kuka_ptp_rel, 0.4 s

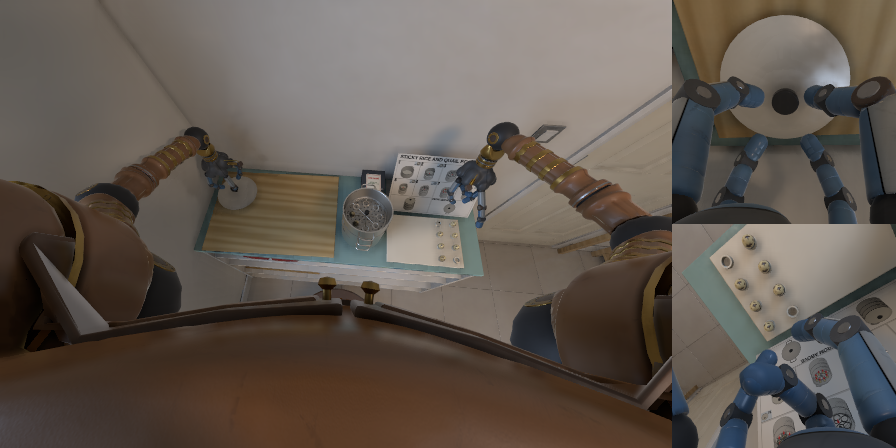R joints 65 68 -103 87 75 -89 14, 595 -453 248, -25 1 -97, 95 20 -25, 96, tips 0 -141 158, 24 0 179, 0 -26 113, -25 0 179. L joints 64 60 -100 60 68 -68 48, 668 585 123, 0 0 -100, -70 -71 0, 64, tips 0 42 179, 41 0 179, 0 -41 179, -41 0 179. Torso joints 650. Base. Camera 96 6 1051, 39 4 -92, 10 -100 0

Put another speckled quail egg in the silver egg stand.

R: PTP_REL {A1 -2.84, A2 -2.96, A3 -1.96, A4 -14.07, A5 -2.37, A6 6.00, A7 -15.45}
R: GRIP(95.3)
L: GRIP(63.8)
